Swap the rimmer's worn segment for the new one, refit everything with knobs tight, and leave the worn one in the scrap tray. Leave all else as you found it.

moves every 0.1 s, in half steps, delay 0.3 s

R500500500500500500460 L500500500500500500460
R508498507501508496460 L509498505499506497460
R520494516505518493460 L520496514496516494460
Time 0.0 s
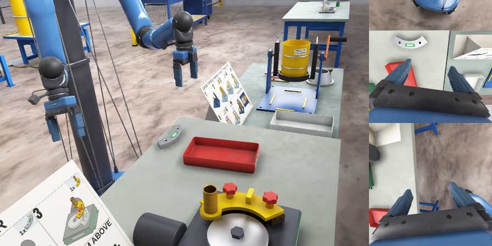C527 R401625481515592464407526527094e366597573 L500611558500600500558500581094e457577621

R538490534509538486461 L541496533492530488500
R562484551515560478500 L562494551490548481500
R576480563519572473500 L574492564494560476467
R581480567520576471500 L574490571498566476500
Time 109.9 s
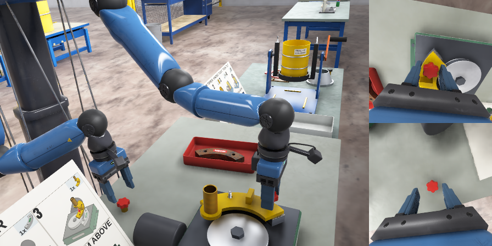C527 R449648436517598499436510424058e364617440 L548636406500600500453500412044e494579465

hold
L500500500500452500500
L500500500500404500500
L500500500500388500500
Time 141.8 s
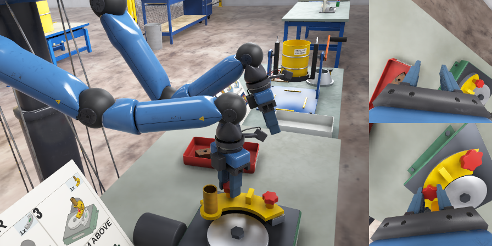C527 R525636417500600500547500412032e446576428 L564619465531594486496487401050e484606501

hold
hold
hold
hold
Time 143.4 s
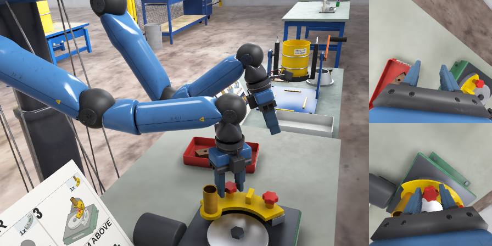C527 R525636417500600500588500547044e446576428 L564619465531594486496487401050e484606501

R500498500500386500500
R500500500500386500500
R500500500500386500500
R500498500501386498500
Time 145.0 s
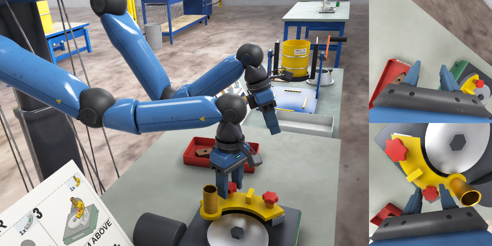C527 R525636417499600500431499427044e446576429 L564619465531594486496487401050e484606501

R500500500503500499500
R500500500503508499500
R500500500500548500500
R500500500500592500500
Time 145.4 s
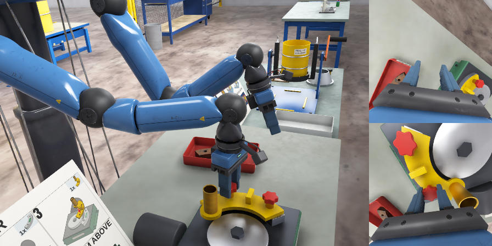C527 R525636417499600500439499421032e446576429 L564619465531594486496487401050e484606501

R500500500500610500500
R500500500498614499500
R500500500498614499500
R498500499499614502500
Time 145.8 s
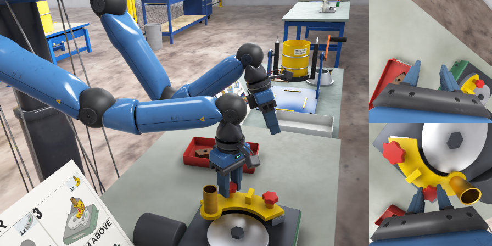C527 R525636417499600501415500448032e446576428 L564619465531594486496487401050e484606501

R498500499499614502500
R498500499497614501500
R497500501499614502500
R497500501499614502500
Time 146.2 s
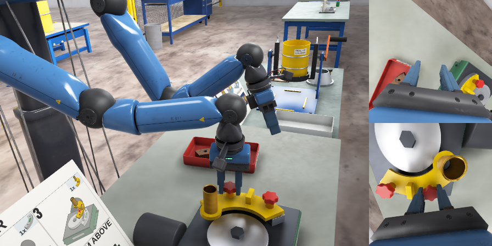C527 R525636417500600501405499531032e446576428 L564619465531594486496487401050e484606501

R497500501499614502500
R497500501499614502500
R497500501499616502500
R497500501499614502500
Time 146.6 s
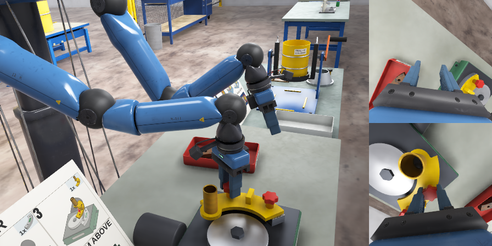C527 R525636417500600501463500593032e446577428 L564619465531594486496487401050e484606501

R497500501499614502500
R497500501499614502500
R497500503501614503500
R497500503501614503500
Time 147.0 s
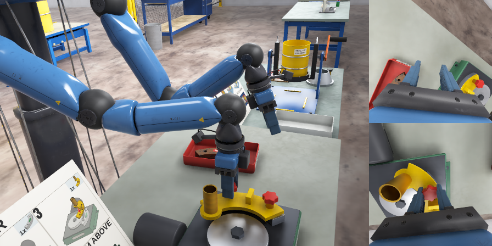C527 R525636417501600500547499588032e446577428 L564619465531594486496487401050e484606501

R497500503501614503500
R497500503501614503500
R499500504501614503500
R499500504501614503500
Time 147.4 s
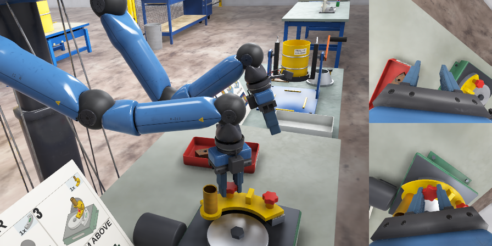C527 R525636417501600500598499521032e445577429 L564619465531594486496487401050e484606501

R499500504502614501500
R499500502502606501514
R499500502502566501512
R499500502502524501500
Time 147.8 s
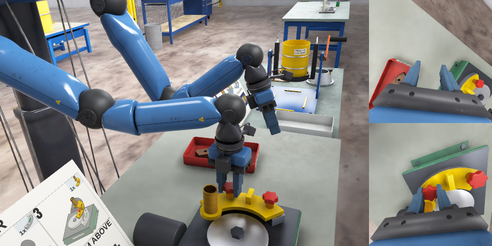C527 R525636417500600499579500438032e446577429 L564619465531594486496487401050e484606501

hold
hold
hold
hold
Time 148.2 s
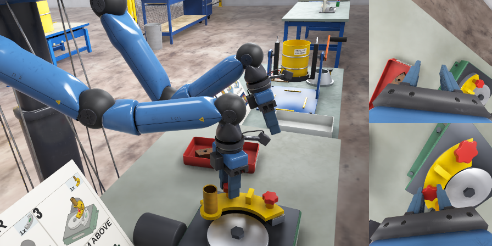C527 R525636417500600500538500407032e446577429 L564619465531594486496487401050e484606501

hold
R500498500500452500500
R500498500500402500500
R500500500500386500500
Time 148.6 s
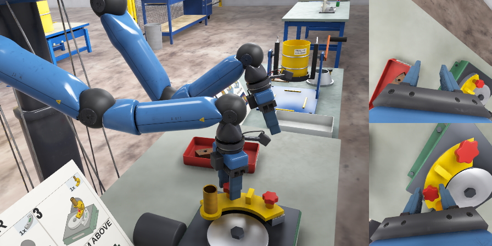C527 R525636417499600500538500407044e446576428 L564619465531594486496487401050e484606501

R500500500500386500500
R499498502502386501500
R499498502502386501500
R500498500501386498500
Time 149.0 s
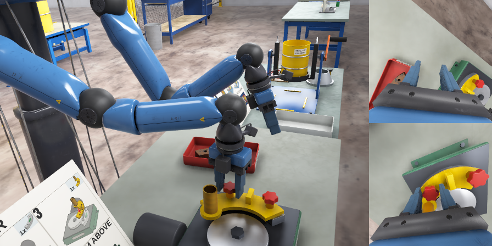C527 R525636417499600500588500453044e446576429 L564619465531594486496487401050e484606501

R498500499501386498500
R498500499500386500500
R500500500500386500500
R500498500502386501500
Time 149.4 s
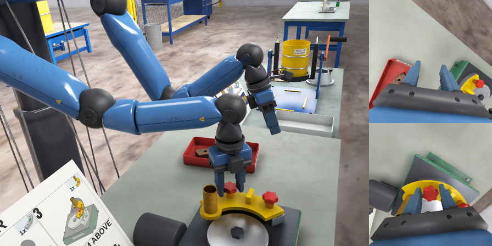C527 R525636417500600500593500537044e446576429 L564619465531594486496487401050e484606501

R500498500500386500500
R500500500500386500500
R499500502500386500500
R500498500500386500500
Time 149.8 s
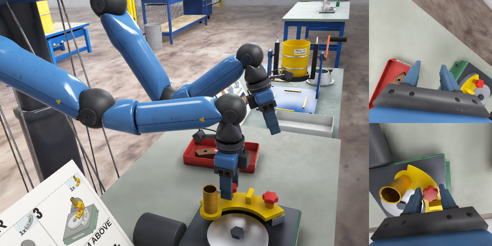C527 R525636417500600501531500595044e446576428 L564619465531594486496487401050e484606501

R498498499500386500500
R500498500500386500500
R500500500500386500500
R499500502500386500500
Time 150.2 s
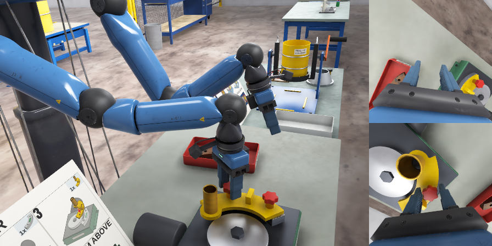C527 R525636417500600500457500590044e446576428 L564619465531594486496487401050e484606501

R497500501502386501500
R500498500502386501500
R501498498501386498500
R500500500501386498500
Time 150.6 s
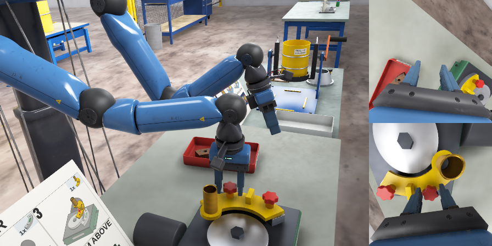C527 R525636417499600500401499514044e446576429 L564619465531594486496487401050e484606501

R497500501500394500478
R500498500500434500500
R500500500500478500500
hold
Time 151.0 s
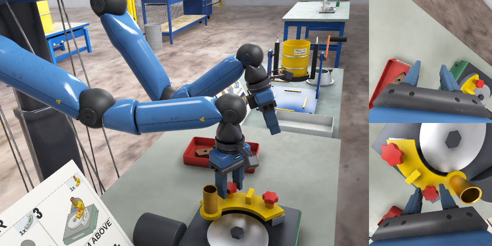C527 R525636417499600500425500434044e446576428 L564619465531594486496487401050e484606501

hold
hold
R500498500500508500500
R500498500500548500500
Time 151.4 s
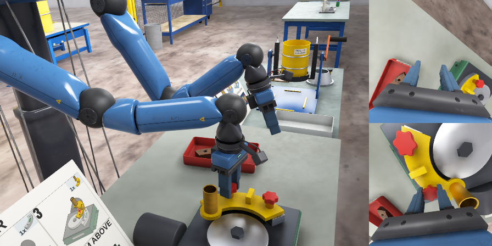C527 R525636417499600500439500421032e446576428 L564619465531594486496487401050e484606501

R500498500500592500500
R500498500500610500500
R500498500500614500500
R500498500498614499500
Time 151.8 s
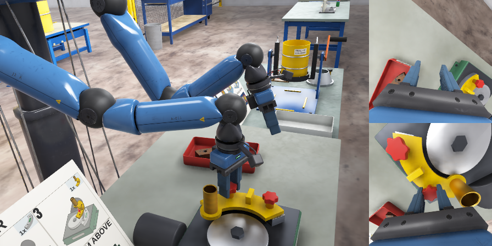C527 R525636417499600500427500431032e446576428 L564619465531594486496487401050e484606501

R498498499497614501500
R498498499499614502500
R498498499499614502500
R497498501499614502500
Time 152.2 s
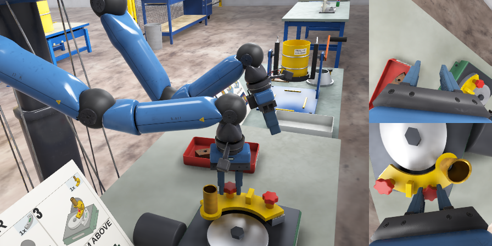C527 R525636417500600501402500521032e446576428 L564619465531594486496487401050e484606501

R497498501499614502500
R497498501499614502500
R497498501499614502500
R497498501499614502500
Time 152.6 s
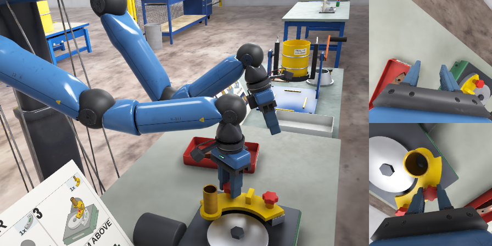C527 R525636417500600501453500588032e446577428 L564619465531594486496487401050e484606501

R497498501499614502500
R497498501499614502500
R497498501501614503500
R497498503501616503500
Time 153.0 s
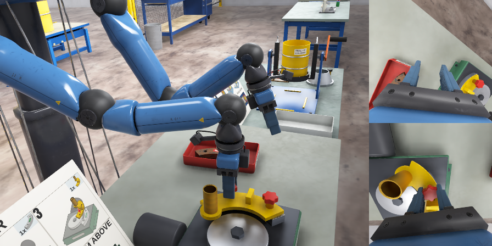C527 R525636417501600500537500593032e446577428 L564619465531594486496487401050e484606501

R497498503501616503500
R497498503501614503500
R497498503501612503500
R499498504501614503500
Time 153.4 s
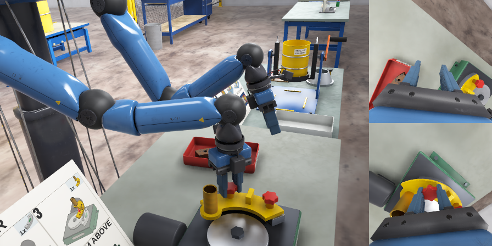C527 R525636417500600500595500530032e446577428 L564619465531594486496487401050e484606501

R499498504501614503500
R499498502502614501500
R499498502502606501514
R499498502502566501512
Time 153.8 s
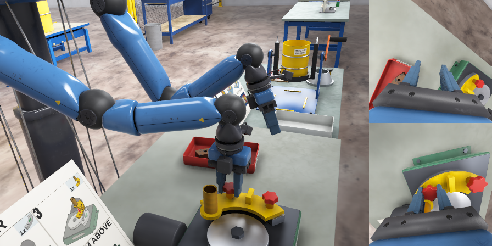C527 R525636417500600500585500447032e446577429 L564619465531594486496487401050e484606501

R499498502502522501500
R499498502502504501500
hold
hold
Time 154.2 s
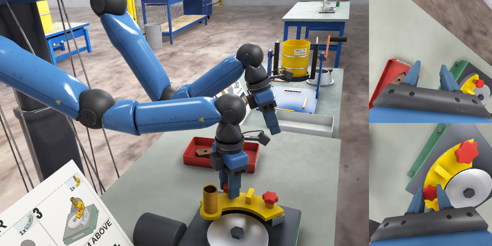C527 R525636417500600500539500408032e446577429 L564619465531594486496487401050e484606501

hold
hold
R500500500500452500500
R500500500500402500500
R499500502500386500500
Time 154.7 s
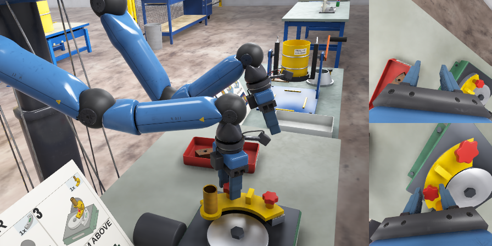C527 R525636417500600500538500407044e446576428 L564619465531594486496487401050e484606501

R499498502500386500500
R500498500500386500500
R500500500502386501500
R498500499502386501500
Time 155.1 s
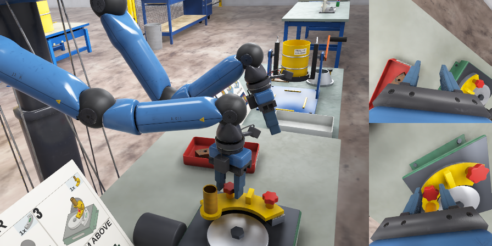C527 R525636417499600500583500444044e446576429 L564619465531594486496487401050e484606501

R498498499501386498500
R500500500501386498500
R500500500500386500500
R500498500500386500500
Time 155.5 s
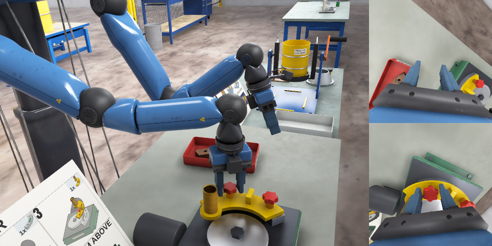C527 R525636417499600500596501527044e446576428 L564619465531594486496487401050e484606501

R500498500500386500500
R498500499500386500500
R498500499500386500500
R499500502500388500500
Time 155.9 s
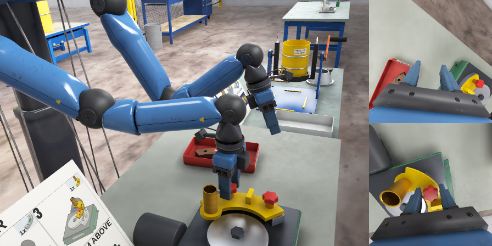C527 R525636417500600500551500586044e446577428 L564619465531594486496487401050e484606501

R499500502500386500500
R500500500500386500500
R500498500500386500500
R500498500500386500500
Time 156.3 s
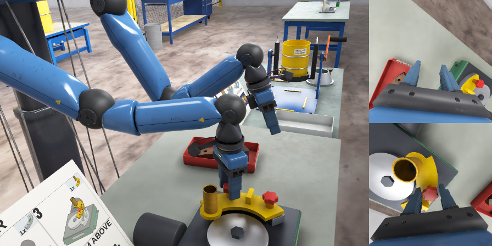C527 R525636417500600500467500594044e446577428 L564619465531594486496487401050e484606501

R500500500500386500500
R500500500500386500500
R500498500500386500500
R499498502502386501500
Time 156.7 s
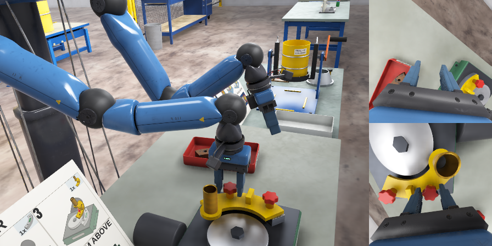C527 R525636417500600500403500525044e446576429 L564619465531594486496487401050e484606501

R499500502502394501478
R498500499501434498500
hold
R500500500500498500500
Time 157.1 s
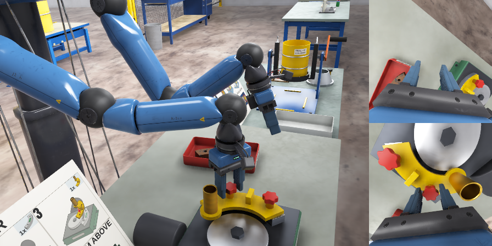C527 R525636417499600500419499442044e446576429 L564619465531594486496487401050e484606501

hold
R500498500
R500498500500508500500
R500498500500548500500
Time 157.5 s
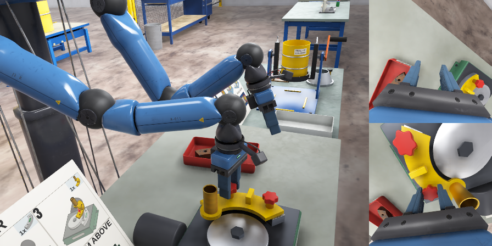C527 R525636417500600500439500421033e446576428 L564619465531594486496487401050e484606501

R500498500500592500500
R500498500500610500500
R500498500499614502500
R500498500499614502500
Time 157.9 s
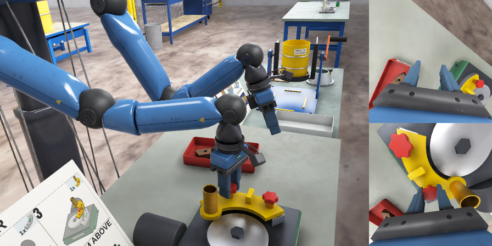C527 R525636417500600500427500432032e446577428 L564619465531594486496487401050e484606501

R498498499499614502500
R498498499499614502500
R498498499499614502500
R498498499499614502500
